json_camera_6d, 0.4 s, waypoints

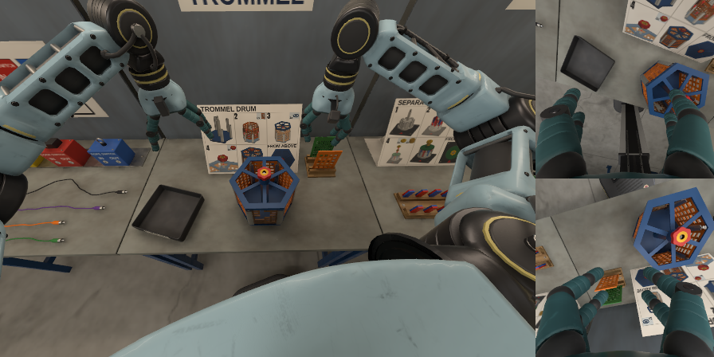R 140 -116 468, 1 55 83, -98 -17 12, 51, tips 19 -35 131, 19 32 131, -19 32 131, -19 -32 131. L -216 -109 452, 0 56 83, 94 -27 18, 112, tips 19 66 131, 19 -66 131, -19 -66 131, -19 66 131. Base. Camera 693, 0 -55 -83
{"right": {"position": [0.140, -0.116, 0.468], "rotation": [-0.206, 0.815, -0.541, -0.979, -0.169, 0.118], "gripper": 0.051, "thumb": [0.019, -0.035, 0.131], "index": [0.019, 0.032, 0.131], "middle": [-0.019, 0.032, 0.131], "ring": [-0.019, -0.032, 0.131]}, "left": {"position": [-0.216, -0.109, 0.452], "rotation": [-0.329, -0.785, 0.525, 0.944, -0.272, 0.184], "gripper": 0.112, "thumb": [0.019, 0.066, 0.131], "index": [0.019, -0.066, 0.131], "middle": [-0.019, -0.066, 0.131], "ring": [-0.019, 0.066, 0.131]}, "base": [0.000, 0.000, 0.000]}

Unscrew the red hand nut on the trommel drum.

{"right": {"position": [0.098, -0.097, 0.487], "rotation": [-0.672, 0.619, -0.407, -0.740, -0.560, 0.372], "gripper": 0.075, "thumb": [0.019, -0.046, 0.131], "index": [0.019, 0.045, 0.132], "middle": [-0.019, 0.045, 0.132], "ring": [-0.019, -0.045, 0.132]}, "left": {"position": [-0.216, -0.109, 0.452], "rotation": [-0.329, -0.785, 0.524, 0.944, -0.273, 0.184], "gripper": 0.112, "thumb": [0.019, 0.066, 0.131], "index": [0.019, -0.066, 0.131], "middle": [-0.019, -0.066, 0.131], "ring": [-0.019, 0.066, 0.131]}, "base": [0.000, 0.000, 0.000]}
